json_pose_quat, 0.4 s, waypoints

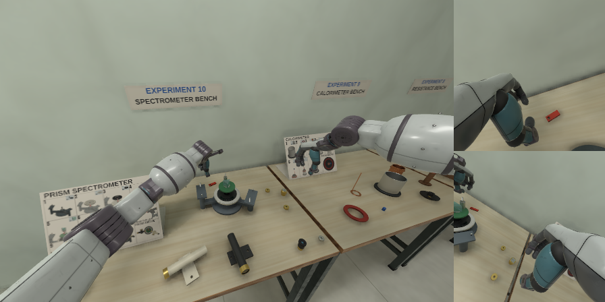R 672 -473 1145, -1 -2 -100, 100 7 -1, 50, tips 21 22 153, 34 93 155, 9 93 154. L 911 5 988, 3 -10 -99, -95 -32 1, 19, tips 24 -30 134, 25 -85 135, 9 -54 93. Base. Head -9 29. Camera 142 -15 1557, 87 -13 -48, -15 -99 0
{"right": {"position": [0.672, -0.473, 1.145], "rotation": [0.001, 0.682, 0.731, -0.009], "gripper": 0.050, "thumb": [0.021, 0.022, 0.153], "index": [0.034, 0.093, 0.155], "middle": [0.009, 0.093, 0.154]}, "left": {"position": [0.911, 0.005, 0.988], "rotation": [0.033, 0.811, -0.583, 0.040], "gripper": 0.019, "thumb": [0.024, -0.030, 0.134], "index": [0.025, -0.085, 0.135], "middle": [0.009, -0.054, 0.093]}, "base": [0.000, 0.000, 0.000], "head": [-0.150, 0.503]}

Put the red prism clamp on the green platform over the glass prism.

{"right": {"position": [0.660, -0.523, 1.113], "rotation": [0.000, 0.572, 0.820, -0.003], "index": [0.034, 0.094, 0.155]}, "left": {"position": [0.949, -0.039, 0.909], "rotation": [0.032, 0.831, -0.554, 0.050], "gripper": 0.017, "thumb": [0.024, -0.032, 0.134], "index": [0.026, -0.084, 0.135]}, "head": [-0.152, 0.503]}
